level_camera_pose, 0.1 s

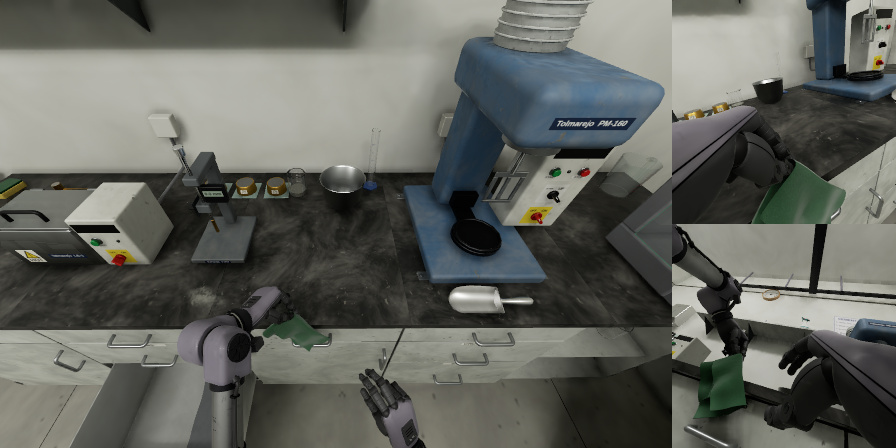R 70 705 155, -57 22 79, 0 -96 26, 55, tips 15 12 124, 24 81 125, 5 82 125, -11 40 66, -27 38 59. L -110 625 299, 50 85 13, -16 24 -96, 0, tips 13 -39 124, 20 -48 125, 5 -48 125, -12 -43 55, -28 -40 51. Base. Head 0 46. Camera 1505, 0 72 70, 100 0 0
R518676289443522579500404526055t500500500i500500500m500500500r500500500l500500500 L472656325550585513484524404000t500500500i500500500m500500500r500500500l500500500 B500500500 E500500

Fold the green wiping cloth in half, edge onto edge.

R517676289443522579500404526055 L473659330548587508487516402000t509458475i498523487m500520486r500501500
